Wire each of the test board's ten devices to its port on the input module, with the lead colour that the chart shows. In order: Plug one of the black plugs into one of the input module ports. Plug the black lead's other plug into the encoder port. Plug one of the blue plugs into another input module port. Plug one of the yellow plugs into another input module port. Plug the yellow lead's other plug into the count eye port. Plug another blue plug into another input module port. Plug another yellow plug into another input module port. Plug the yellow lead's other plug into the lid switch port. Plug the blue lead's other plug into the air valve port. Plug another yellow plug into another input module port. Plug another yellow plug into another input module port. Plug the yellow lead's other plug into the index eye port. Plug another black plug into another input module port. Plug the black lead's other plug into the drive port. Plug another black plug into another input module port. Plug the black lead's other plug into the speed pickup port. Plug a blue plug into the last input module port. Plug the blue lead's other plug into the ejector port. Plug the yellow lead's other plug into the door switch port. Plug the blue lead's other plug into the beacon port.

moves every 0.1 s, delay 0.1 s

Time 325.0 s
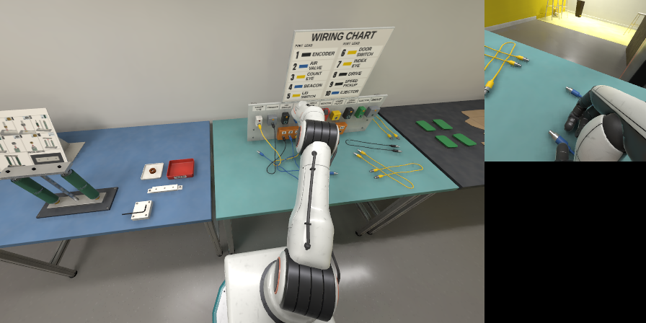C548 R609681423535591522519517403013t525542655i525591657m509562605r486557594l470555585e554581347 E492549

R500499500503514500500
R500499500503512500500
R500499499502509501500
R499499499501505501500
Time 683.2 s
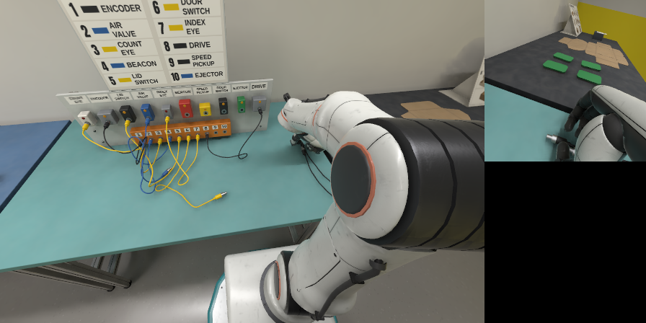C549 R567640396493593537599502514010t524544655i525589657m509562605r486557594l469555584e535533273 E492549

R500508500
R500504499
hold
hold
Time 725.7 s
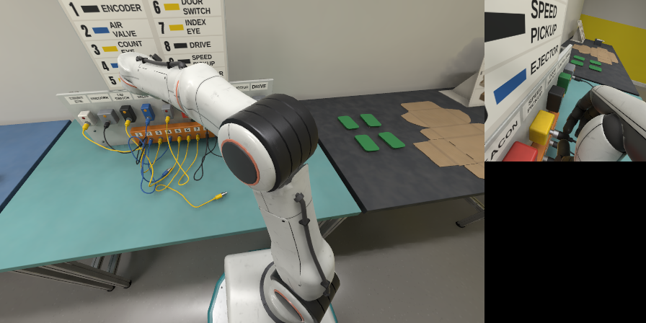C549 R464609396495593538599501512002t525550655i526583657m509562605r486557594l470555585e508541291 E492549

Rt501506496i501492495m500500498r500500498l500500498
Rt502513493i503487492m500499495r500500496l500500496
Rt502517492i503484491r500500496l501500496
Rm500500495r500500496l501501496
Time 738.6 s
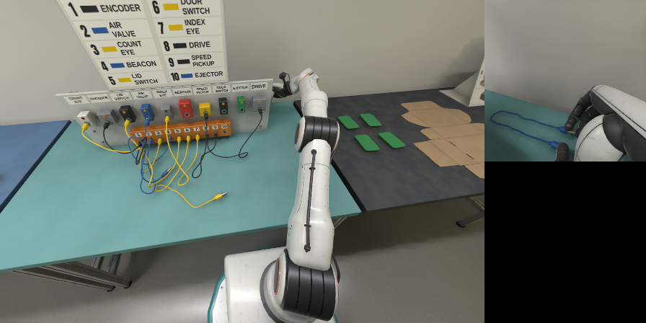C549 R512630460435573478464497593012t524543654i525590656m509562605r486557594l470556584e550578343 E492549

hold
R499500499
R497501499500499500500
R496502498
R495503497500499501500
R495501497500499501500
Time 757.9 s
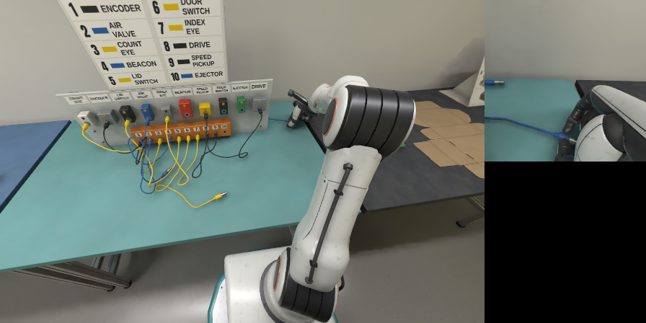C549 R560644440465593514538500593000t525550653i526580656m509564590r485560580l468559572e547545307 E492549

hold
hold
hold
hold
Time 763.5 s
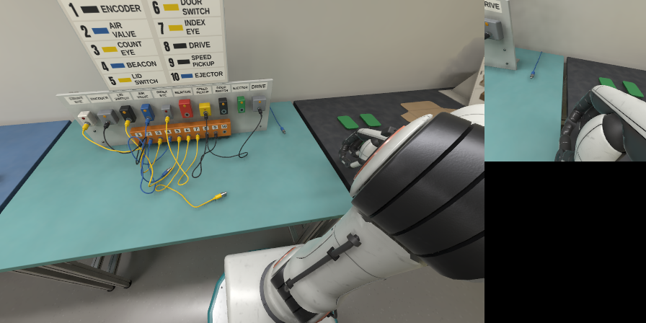C549 R593628360462592500513505599000t525558654i527573657m509562593r486558583l470558575e539533268 E492549

Rm500501497r500501497l500501497
Rm500501497r500502497l500501498
Rm500502498
Rr499502499
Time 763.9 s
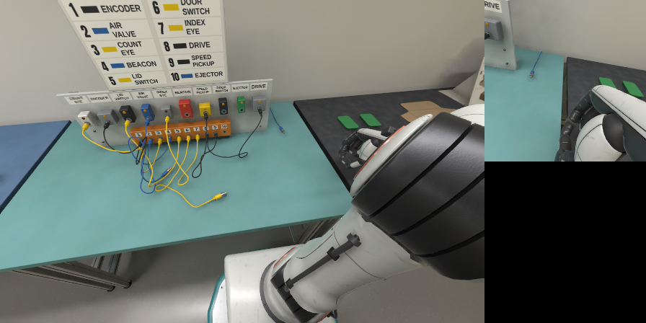C549 R593628360462592500513505599000t525558654i527573657m509563590r486560580l469559573e539533268 E492549

hold
hold
hold
hold
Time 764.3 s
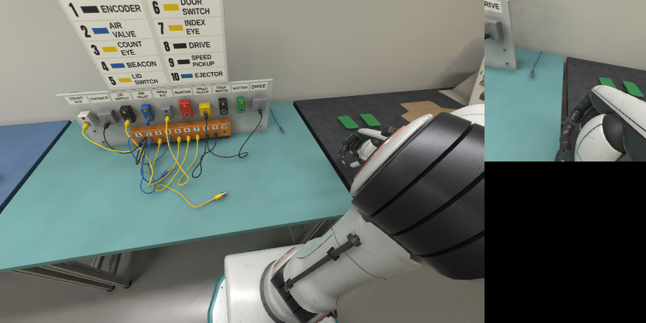C549 R593628360462592500513505599000t525558654i527573657m509564589r485561580l469559573e539533268 E492549

hold
hold
hold
hold
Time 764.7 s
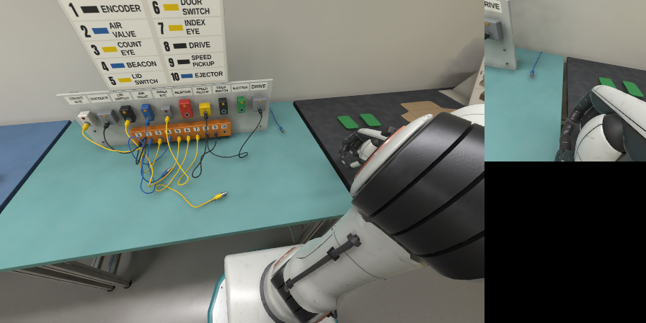C549 R593628360462592500513505599000t525558654i527573657m509564589r485561580l469559573e539533268 E492549

hold
hold
hold
hold
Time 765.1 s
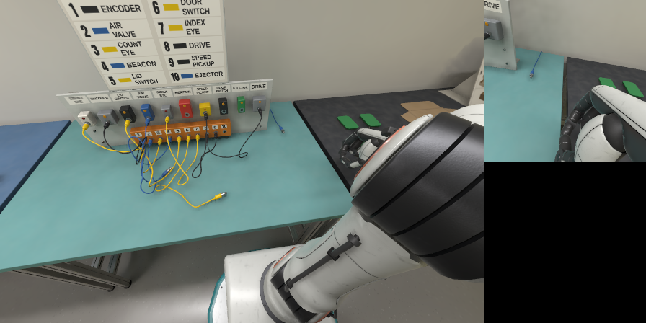C549 R593628360462592500513505599000t525558654i527573657m509564589r485561580l469559573e539533268 E492549

hold
hold
hold
hold
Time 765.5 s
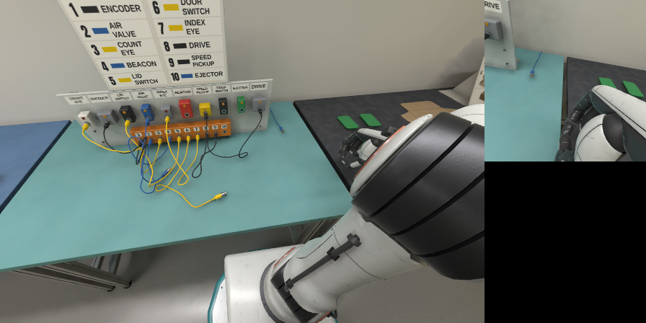C549 R593628360462592500513505599000t525558654i527573657m509564589r485561580l469559573e539533268 E492549

hold
hold
hold
hold
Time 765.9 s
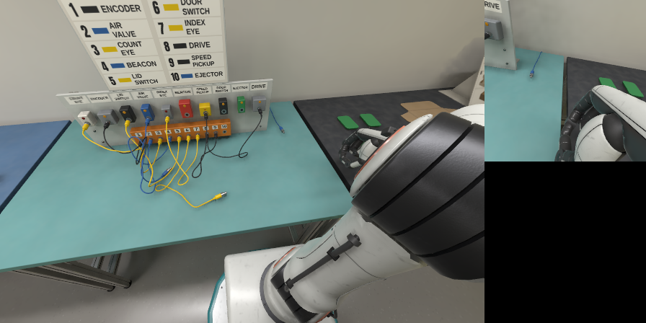C549 R593628360462592500513505599000t525558654i527573657m509564589r485561580l469559573e539533268 E492549

hold
hold
hold
hold
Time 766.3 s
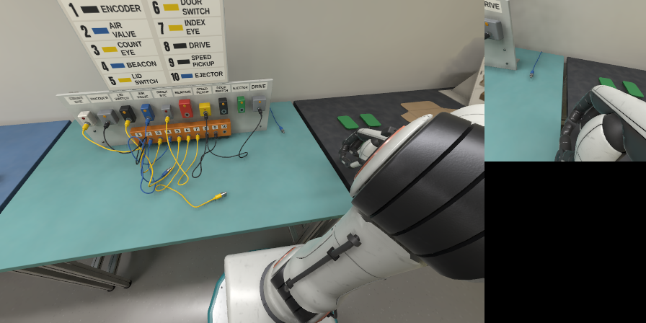C549 R593628360462592500513505599000t525558654i527573657m509564589r485561580l469559573e539533268 E492549

hold
hold
hold
hold
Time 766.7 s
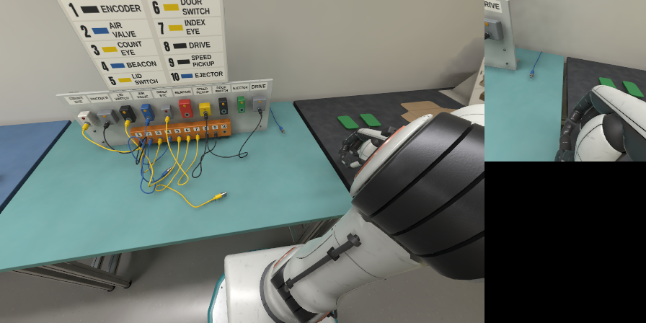C549 R593628360462592500513505599000t525558654i527573657m509564589r485561580l469559573e539533268 E492549

hold
hold
hold
hold
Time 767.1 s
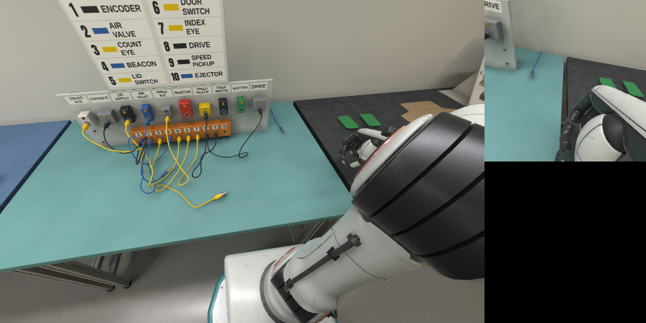C549 R593628360462592500513505599000t525558654i527573657m509564589r485561580l469559573e539533268 E492549

hold
hold
hold
hold
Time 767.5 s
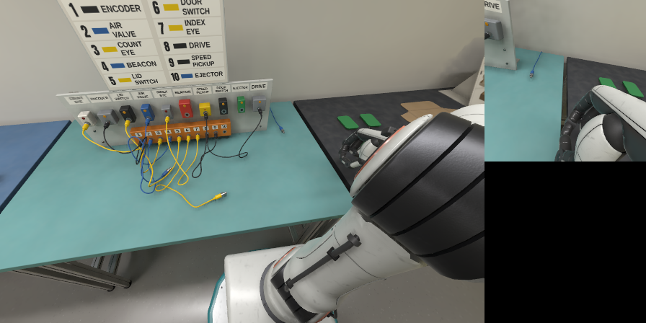C549 R593628360462592500513505599000t525558654i527573657m509564589r485561580l469559573e539533268 E492549

hold
hold
hold
hold
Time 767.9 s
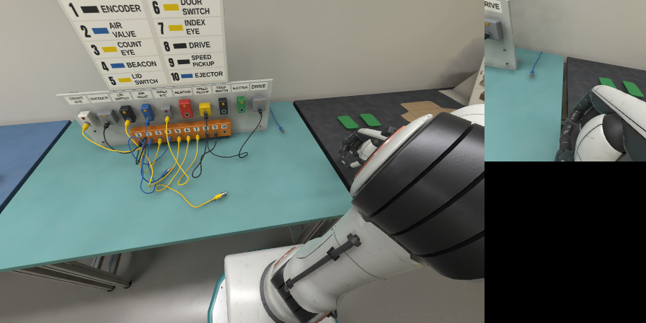C549 R593628360462592500513505599000t525558654i527573657m509564589r485561580l469559573e539533268 E492549

hold
hold
hold
hold
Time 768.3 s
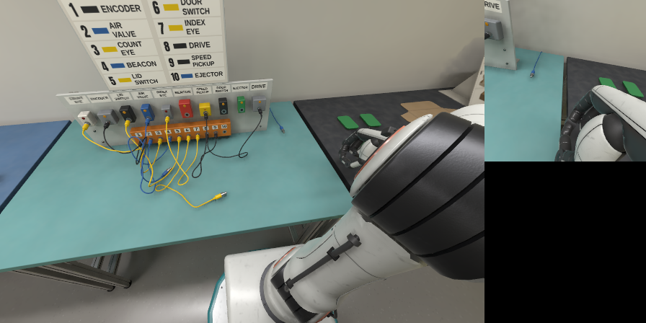C549 R593628360462592500513505599000t525558654i527573657m509564589r485561580l469559573e539533268 E492549

hold
hold
hold
hold
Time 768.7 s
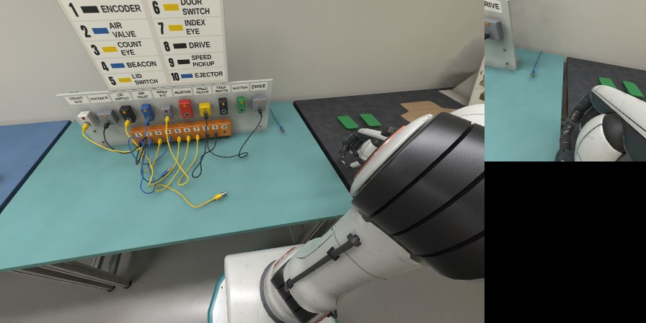C549 R593628360462592500513505599000t525558654i527573657m509564589r485561580l469559573e539533268 E492549

hold
hold
hold
hold
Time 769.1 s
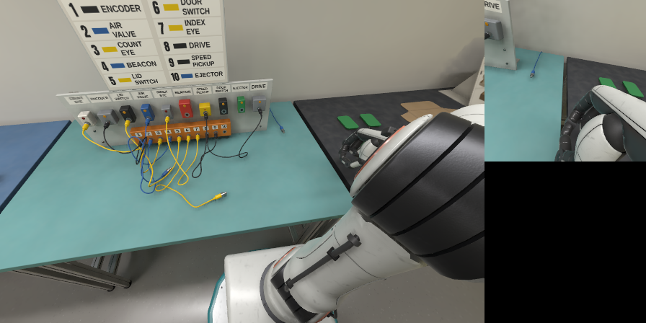C549 R593628360462592500513505599000t525558654i527573657m509564589r485561580l469559573e539533268 E492549

hold
hold
hold
hold
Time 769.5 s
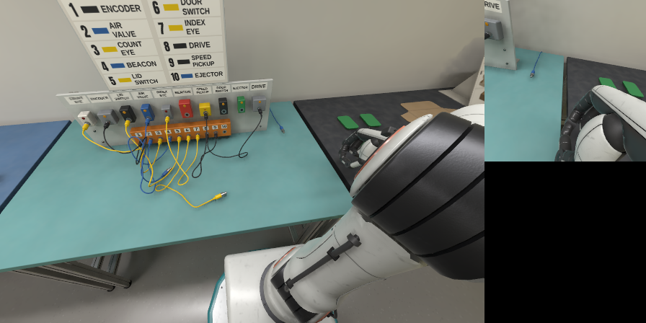C549 R593628360462592500513505599000t525558654i527573657m509564589r485561580l469559573e539533268 E492549

hold
hold
hold
hold
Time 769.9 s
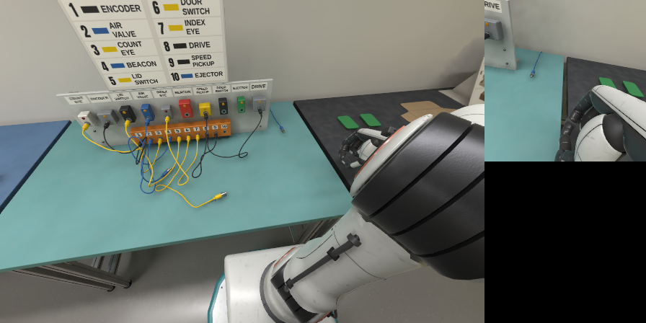C549 R593628360462592500513505599000t525558654i527573657m509564589r485561580l469559573e539533268 E492549

hold
hold
hold
hold
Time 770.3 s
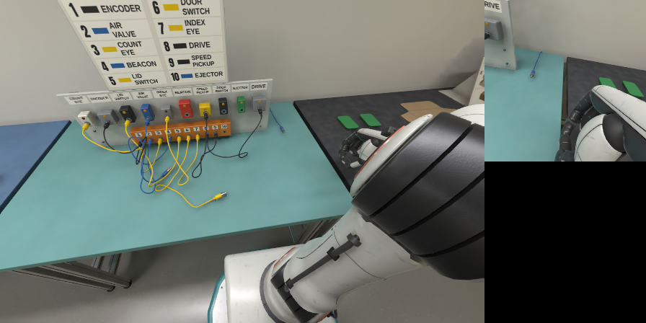C549 R593628360462592500513505599000t525558654i527573657m509564589r485561580l469559573e539533268 E492549

hold
hold
hold
hold
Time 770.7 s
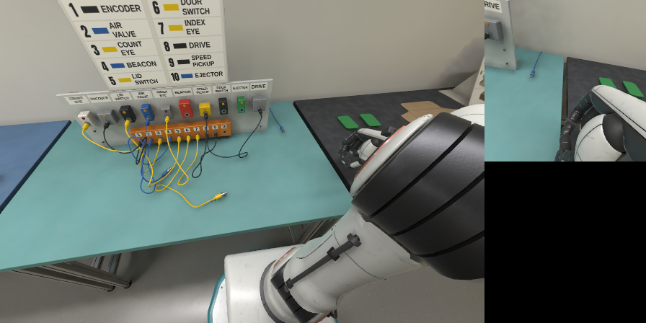C549 R593628360462592500513505599000t525558654i527573657m509564589r485561580l469559573e539533268 E492549

hold
hold
hold
hold
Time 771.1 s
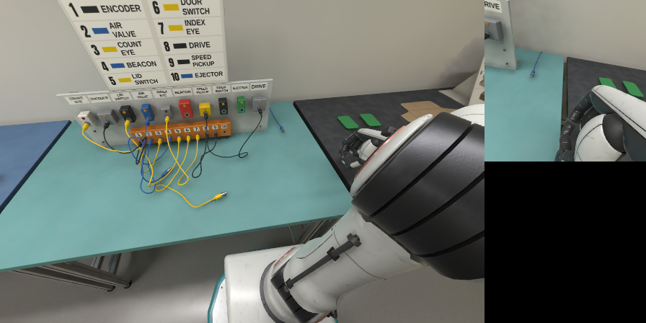C549 R593628360462592500513505599000t525558654i527573657m509564589r485561580l469559573e539533268 E492549

hold
hold
hold
hold
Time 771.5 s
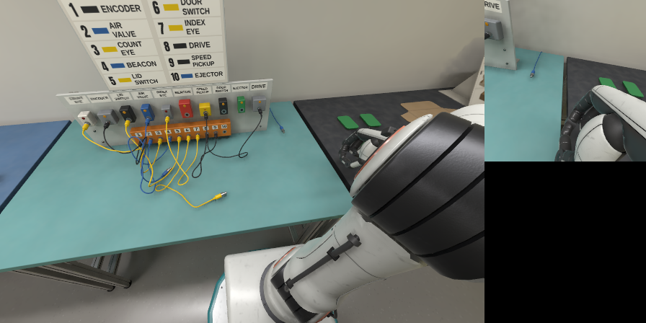C549 R593628360462592500513505599000t525558654i527573657m509564589r485561580l469559573e539533268 E492549

hold
hold
hold
hold
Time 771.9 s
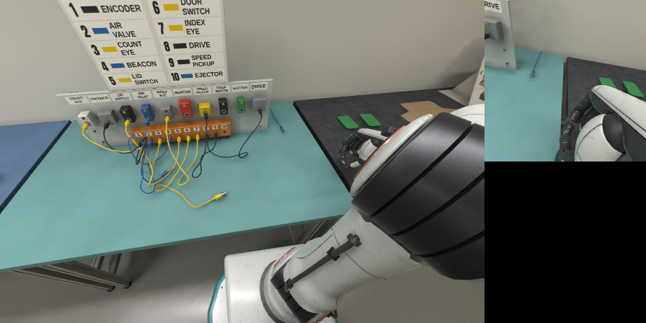C549 R593628360462592500513505599000t525558654i527573657m509564589r485561580l469559573e539533268 E492549

hold
hold
hold
hold
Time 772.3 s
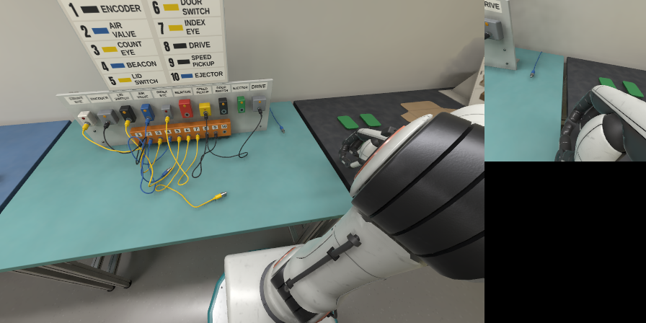C549 R593628360462592500513505599000t525558654i527573657m509564589r485561580l469559573e539533268 E492549

hold
hold
hold
hold
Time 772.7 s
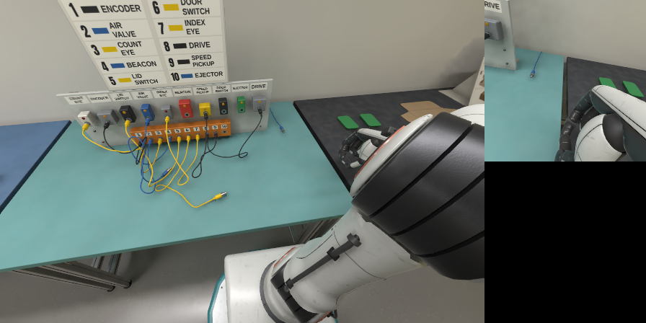C549 R593628360462592500513505599000t525558654i527573657m509564589r485561580l469559573e539533268 E492549

hold
hold
hold
hold
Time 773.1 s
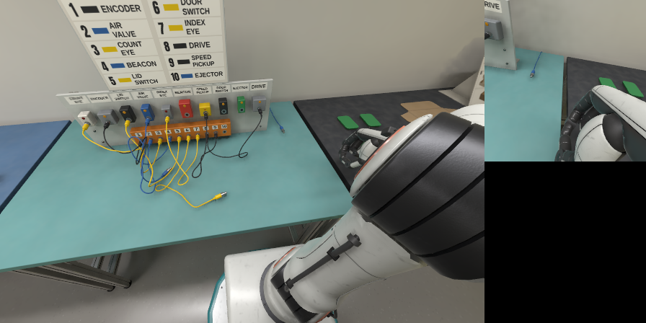C549 R593628360462592500513505599000t525558654i527573657m509564589r485561580l469559573e539533268 E492549

hold
hold
hold
hold
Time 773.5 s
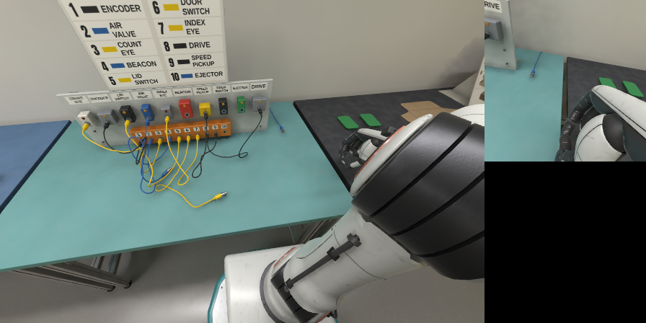C549 R593628360462592500513505599000t525558654i527573657m509564589r485561580l469559573e539533268 E492549

hold
hold
hold
hold
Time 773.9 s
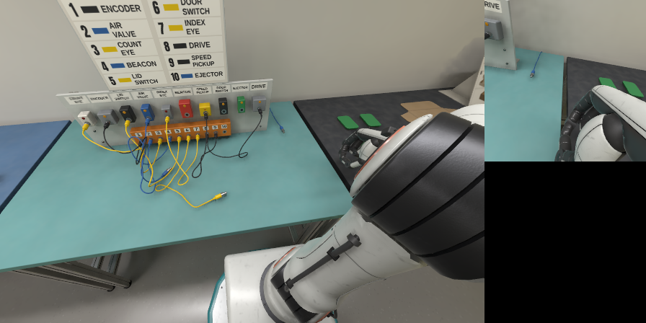C549 R593628360462592500513505599000t525558654i527573657m509564589r485561580l469559573e539533268 E492549

hold
hold
hold
hold
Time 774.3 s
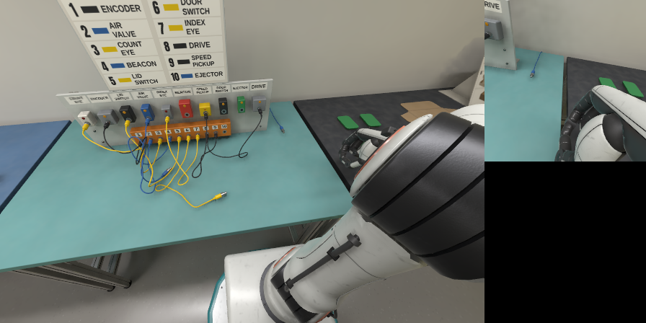C549 R593628360462592500513505599000t525558654i527573657m509564589r485561580l469559573e539533268 E492549

hold
hold
hold
hold
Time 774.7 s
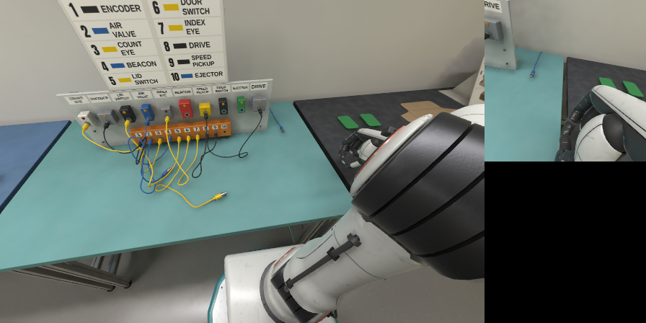C549 R593628360462592500513505599000t525558654i527573657m509564589r485561580l469559573e539533268 E492549

hold
hold
hold
hold
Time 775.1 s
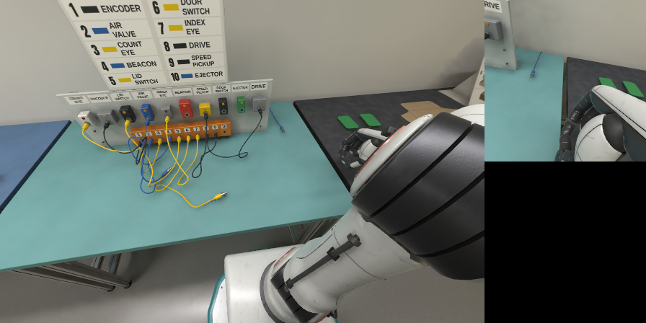C549 R593628360462592500513505599000t525558654i527573657m509564589r485561580l469559573e539533268 E492549

hold
hold
hold
hold
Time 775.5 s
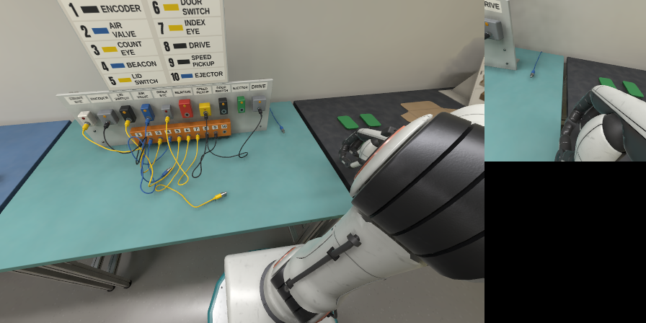C549 R593628360462592500513505599000t525558654i527573657m509564589r485561580l469559573e539533268 E492549

hold
hold
hold
hold
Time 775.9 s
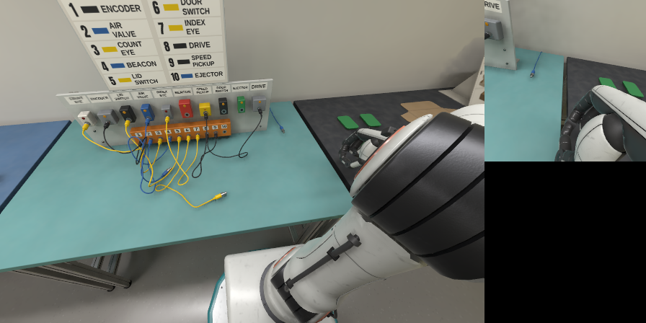C549 R593628360462592500513505599000t525558654i527573657m509564589r485561580l469559573e539533268 E492549

hold
hold
hold
hold
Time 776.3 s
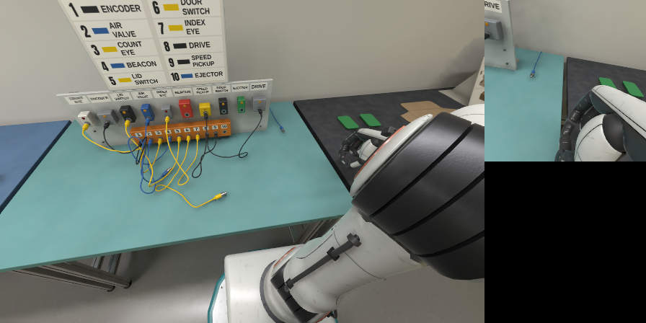C549 R593628360462592500513505599000t525558654i527573657m509564589r485561580l469559573e539533268 E492549

hold
hold
hold
hold
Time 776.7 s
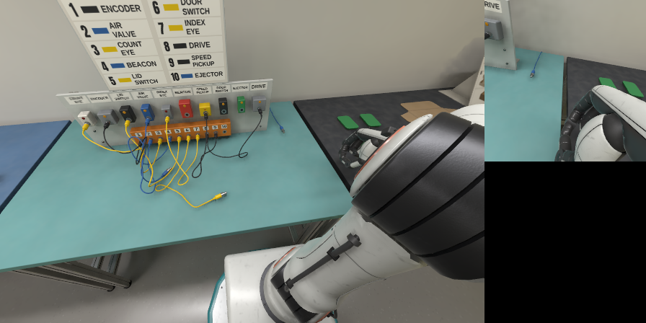C549 R593628360462592500513505599000t525558654i527573657m509564589r485561580l469559573e539533268 E492549

hold
hold
hold
hold
